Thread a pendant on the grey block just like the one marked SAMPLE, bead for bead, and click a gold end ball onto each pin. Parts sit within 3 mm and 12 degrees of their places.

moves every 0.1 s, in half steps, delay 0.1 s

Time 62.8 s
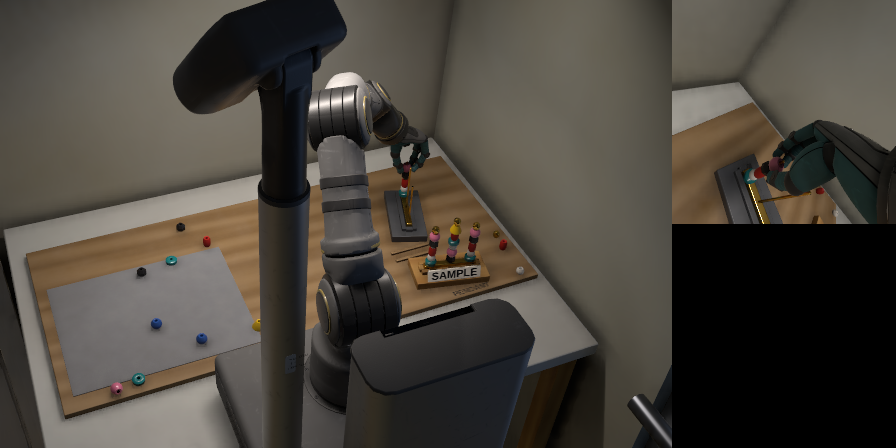C542 R541761586501600500587499549015t512525604i520554605m505552605e504677504

R500476500t500492500i500508500m500509500
R498456499t500489500i500511500m500512500
R487442494500496500500m500511500
R469442487500490500500t501494500
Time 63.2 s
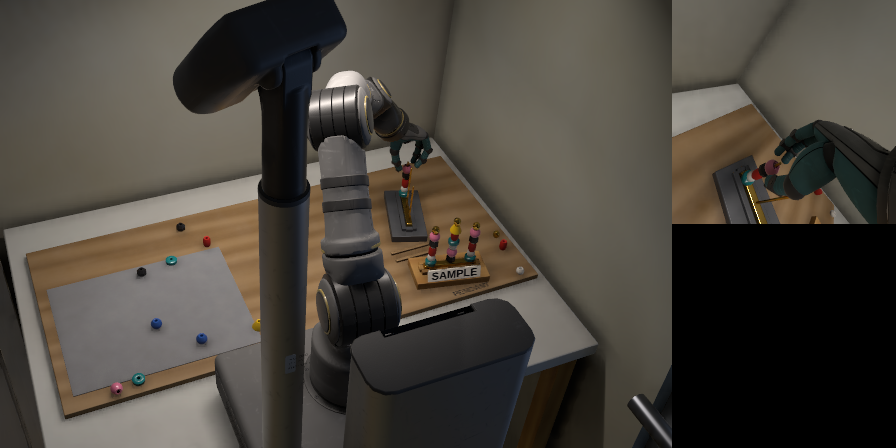C542 R541757586501600500587499549033t512517604i520563605m505562605e504675501

R438460474500478500500i500502500
R409484459499468502500
R385508447499458502500t500499500
R372522441499452502500
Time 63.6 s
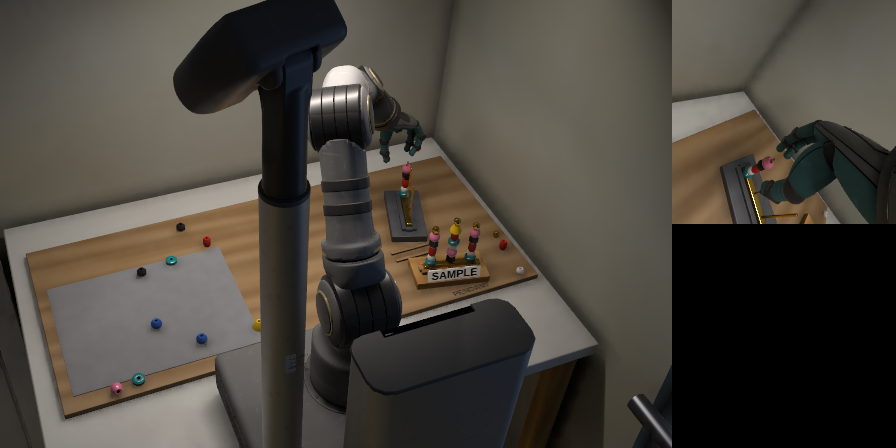C542 R532751582501600500581499558041t513513604i520566605m505566605e503669493

R363530441499450502500
R362532443499450502500
R361532444499450502500
R362532443499448502500
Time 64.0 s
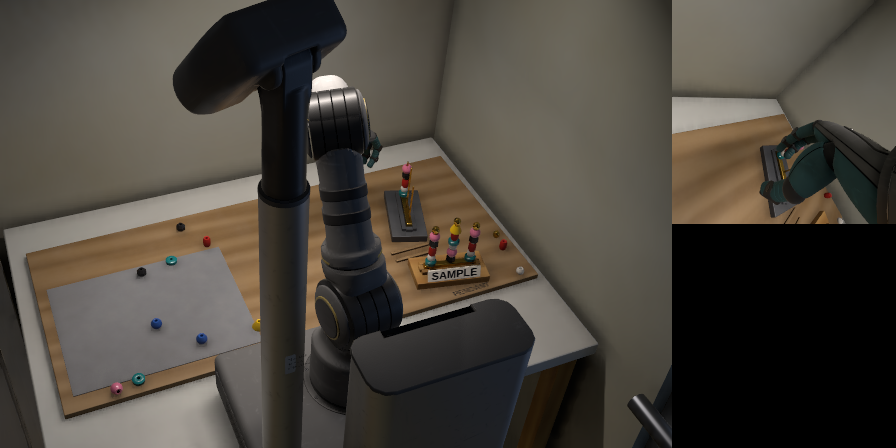C542 R512756573501600500563499577041t513512604i520566605m505566605e501666485

R365534443499448502500
R365534443499448502500
R365536443499448502500
R363538441499448502500
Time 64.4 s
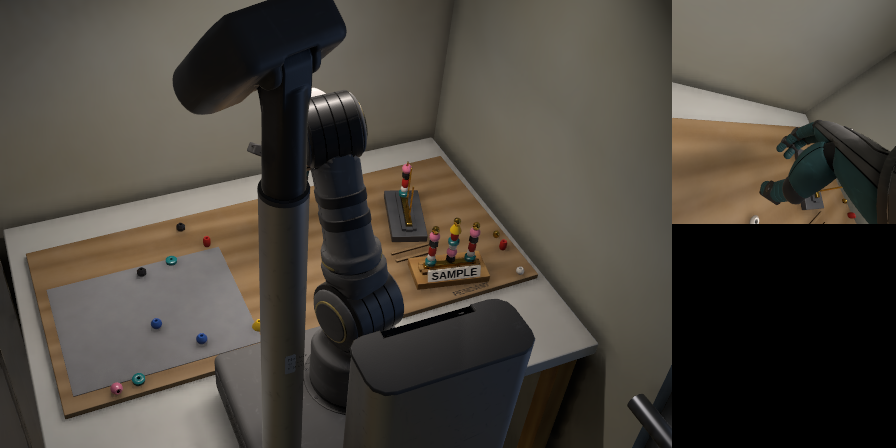C542 R491761565501600500540500592041t513512604i520566605m505566605e499665480

R362538440499450502500
R362536440499450502500
R359536440499450502500
R359536440499448502500
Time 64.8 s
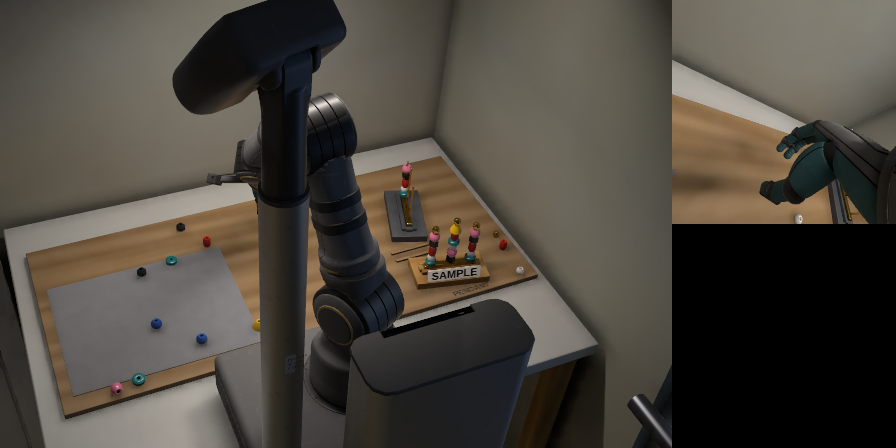C542 R470766556500600500515500599041t513512604i520566605m505566605e494666479

R359536440499448502500
R362536440499448502500
R369534441500450500500
R376532445499454502500
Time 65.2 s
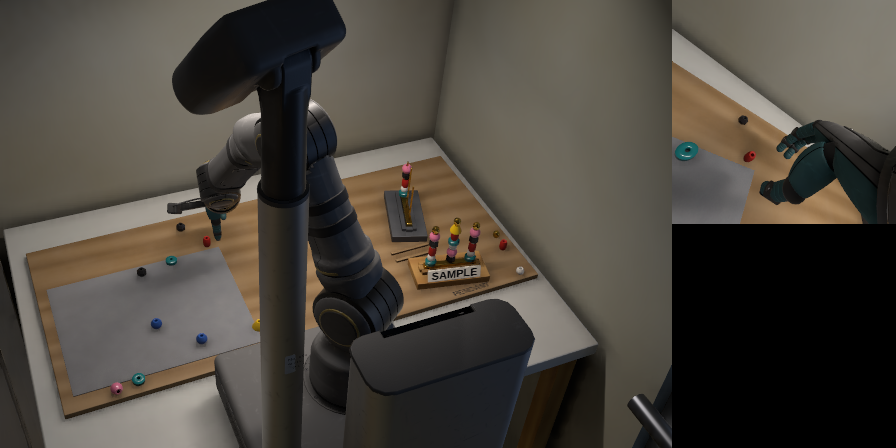C542 R448772547500600500487500599041t513512604i520566605m505566605e487669479

R403532454500464500500
R431532467499474502500
R460524482
hold
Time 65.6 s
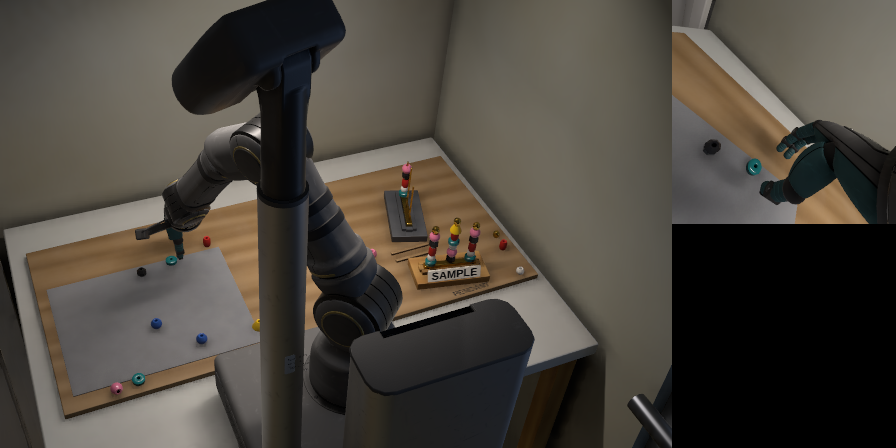C542 R433777540501600499469501595041t513512604i520566605m505566605e480672479

hold
R500500500500498500500
hold
hold
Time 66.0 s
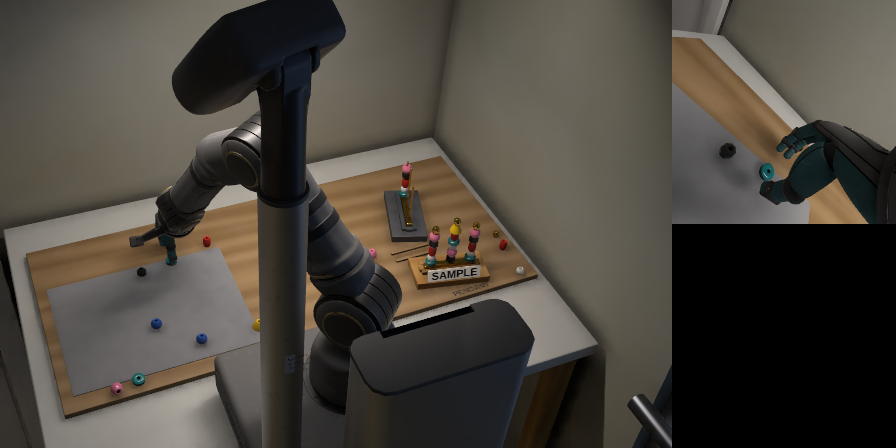C542 R431778539500600499467501594041t513512604i520566605m505566605e479673479

R502520504t500503500i500497500m500498500e488510505
R503538505t500509500i500491500m500492500
R505542507t500512500i500488500m500489500
R503532505t500511500i500494500m500489500
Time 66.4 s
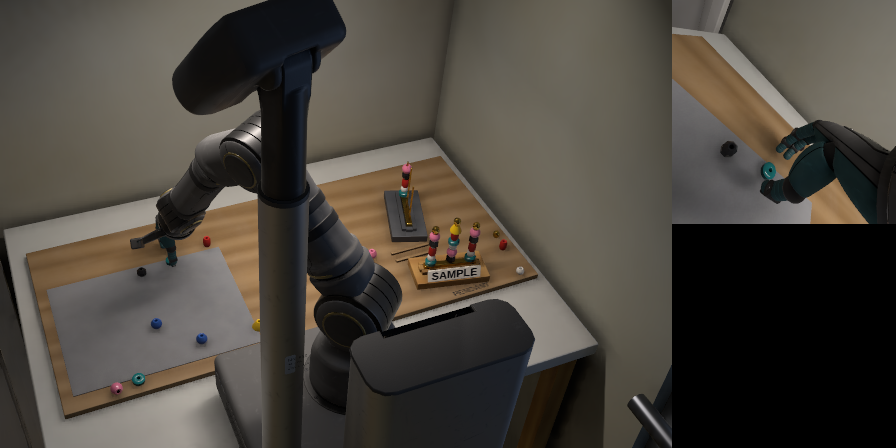C542 R432781540500600499467501594031t513517604i520561606m505562605e477675479

Rt500503500i500494500m500496500
Rt500503500m500496500
R502504504t500501500m500499500
Rt500506499i499496499m500497499
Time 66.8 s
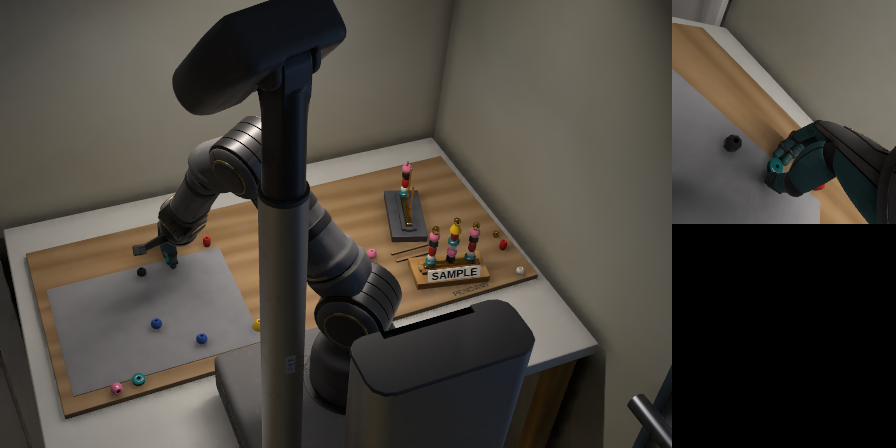C542 R432784540500600499467501594017t513524604i520553606m505554605e475676479

Rt500512497i499494498m500495498
Rt500514496i499493498m500495498
Rm500496499
R502500504t501512497
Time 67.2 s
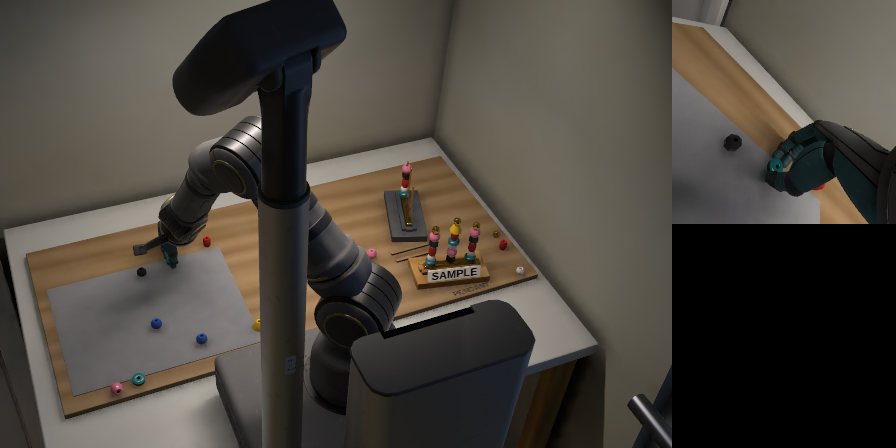C542 R432784540500600499466501594013t513526604i520552605m505551604e475676479

R506482505500502500500t501510497
R518462507500504500500t501508498i499495498m500498499
R546446513500516500500t501504499i499496499m500499500
R581440522500530500500t501502500i499498499m500501500
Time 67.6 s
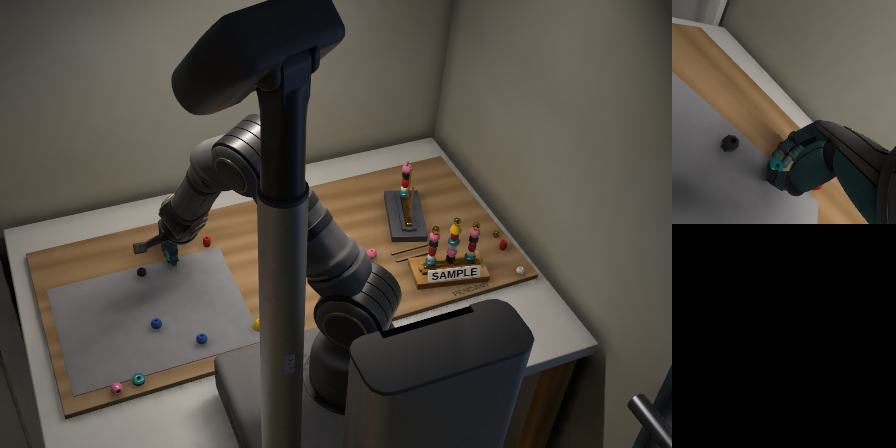C542 R433781541500600499468501595012t513526604i521552605m505551604e479673479

R612446529500542500500t501502500
R632452533500548500500
R642458534500550500500i499497499
R645462534500552500500
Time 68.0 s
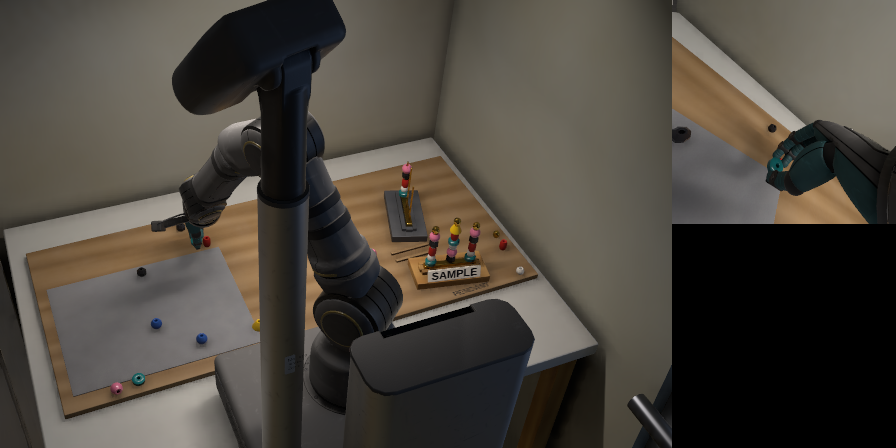C542 R449773545500600499488501599014t513525604i520553605m505552604e490667478

R646464535498552499500
R645464537498552499500
R646462538498552499500
R645460537500552497500
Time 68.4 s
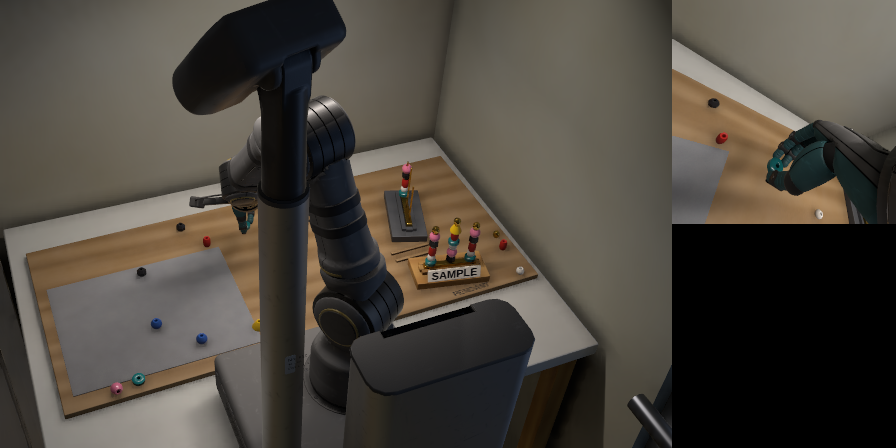C542 R471767550499600499515501599014t513525604i520552605m505552604e499664476

R642460537500552497500
R642462537498552499500
R642464537500552500500
R643464535500552500500
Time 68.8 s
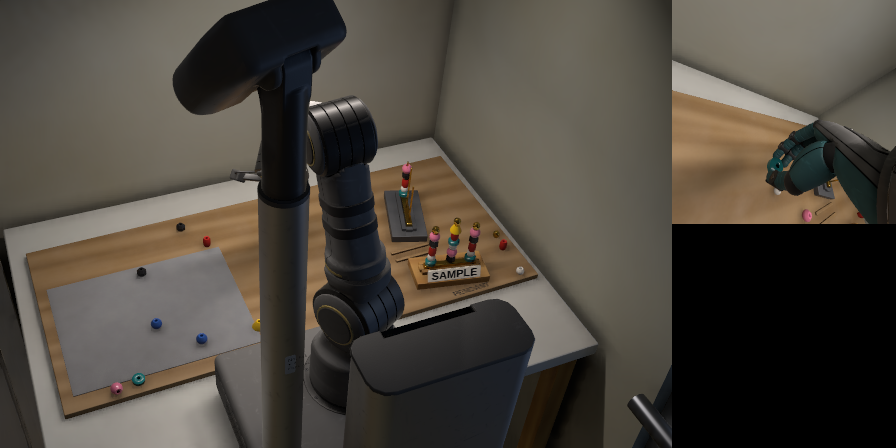C542 R493761555499600499541501591014t513525604i520552605m505552604e505663475

R643464535501552498500
R643464535501552498500
R646464538498552499500
R646466538500552500500
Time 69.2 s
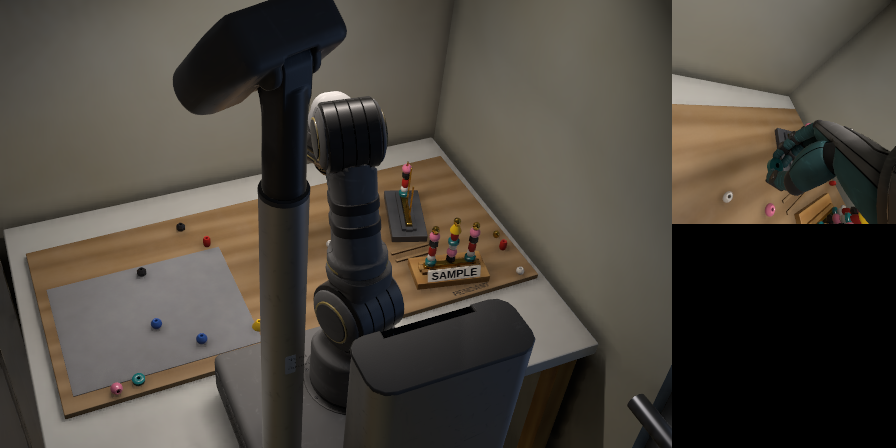C542 R515756561499600500564501576014t513525604i520552605m505552604e507663476

R643468535498550499500
R635472533501548498500
R607484526501538498500
R578494519501528498500
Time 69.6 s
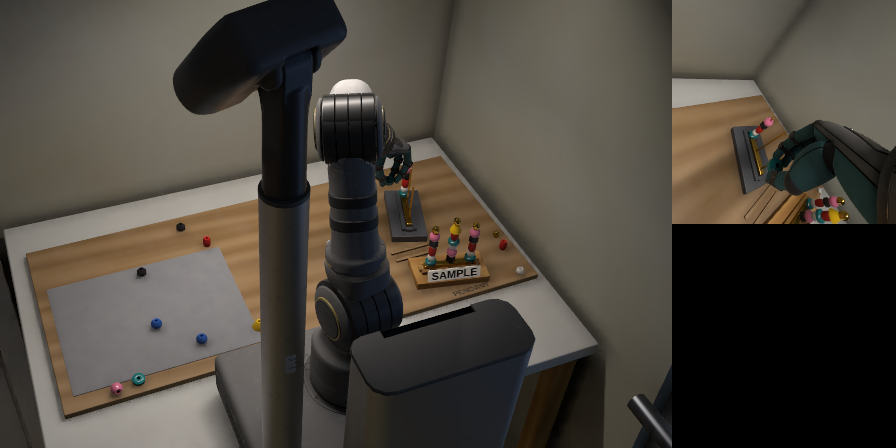C542 R536751566499600499582501557014t513525604i520552605m505552604e507664483

R545500512
hold
hold
hold
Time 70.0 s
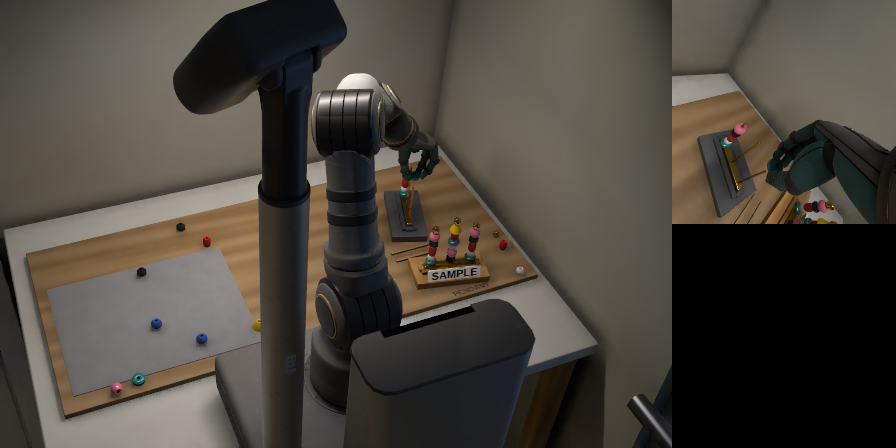C542 R543751568499600500587501549014t513525604i520552605m505552604e507666486

hold
hold
R493514499
R488526498
R491530498
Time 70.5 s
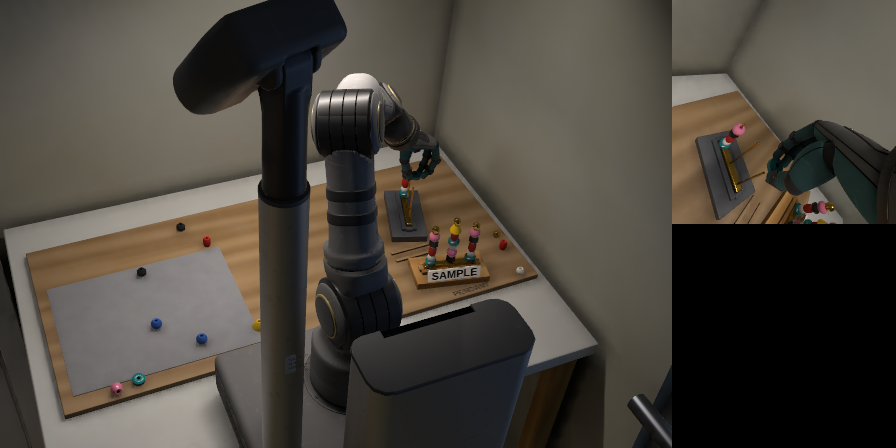C542 R543751568500600500587501549014t513525604i520552605m505552604e506666486

R498524499
R506518500
R510514501
R508512499
